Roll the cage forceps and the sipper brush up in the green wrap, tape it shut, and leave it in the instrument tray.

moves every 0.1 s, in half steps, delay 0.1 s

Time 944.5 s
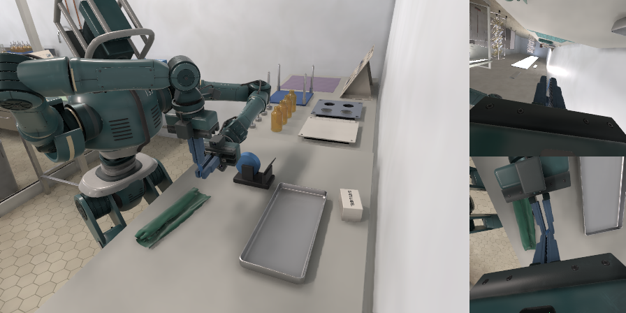C529 R476591411504600509591500459002e401532385 L475601409460512409591500459007e520587530

hold
hold
L500502500500500500507
hold
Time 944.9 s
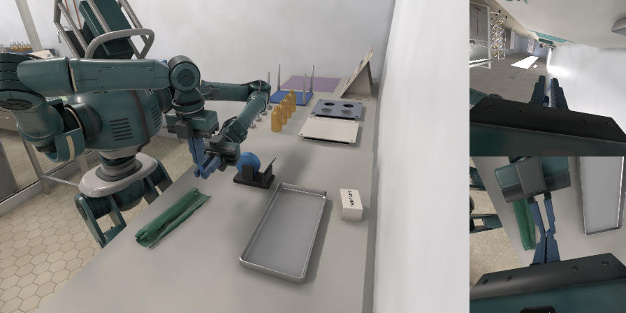C529 R476591411504600509591500459002e401532385 L475601409460512409591500459017e520587530

L501500499
hold
L501500501
L502500509
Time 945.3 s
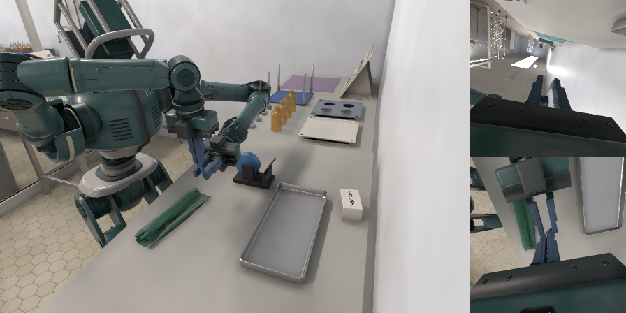C529 R476591411504600509591500459002e401532385 L475601409460512409591500459020e520587530

L505500512500498500506
L505500512
L504500510
L504500510
